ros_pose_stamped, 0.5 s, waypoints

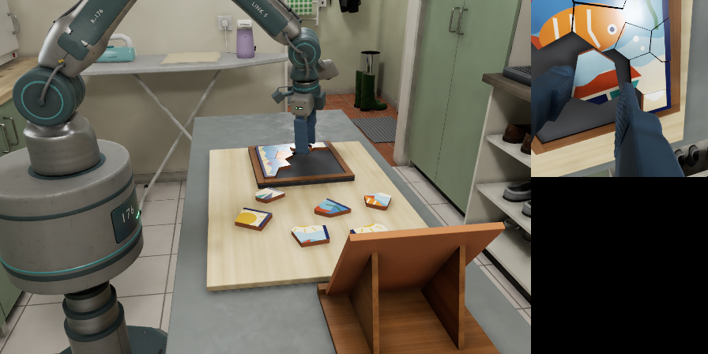R 602 190 932, 5 19 -98, 25 95 20, 47. Base. Camera 627 -900 1355, -12 89 -44, 99 12 -2
pose: {position: {x: 0.6022, y: 0.1905, z: 0.9320}, orientation: {x: 0.127, y: 0.987, z: 0.098, w: 0.015}}
gripper: {position: 0.0467}
base: {forward: 0.0000, left: 0.0000, turn_left: 0.000}

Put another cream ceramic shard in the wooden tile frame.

pose: {position: {x: 0.6112, y: 0.2103, z: 0.9273}, orientation: {x: 0.159, y: 0.982, z: 0.100, w: 0.022}}
gripper: {position: 0.0418}
base: {forward: -0.0002, left: 0.0008, turn_left: 0.000}
